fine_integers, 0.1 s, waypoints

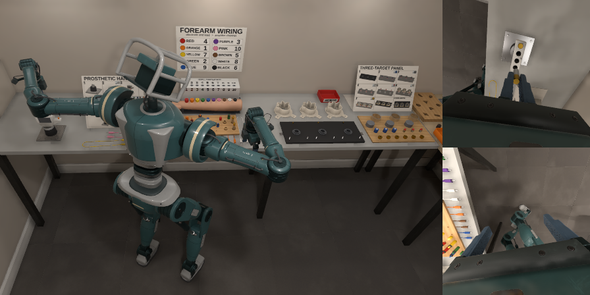R 290 -343 1023, 0 0 -100, -71 -70 0, 110. L 40 737 1034, 0 0 -100, 85 52 0, 12. Base. Camera -786 -668 2120, 65 28 -71, 46 -89 6
28976,-34296,102292,28962,-12122,22,11000,3992,73749,103403,15345,27399,34,1245,0,0,0

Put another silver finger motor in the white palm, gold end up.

28898,-34398,102207,28967,-12124,9,11000,3958,73687,103343,15364,27434,72,45,-1225,2043,0
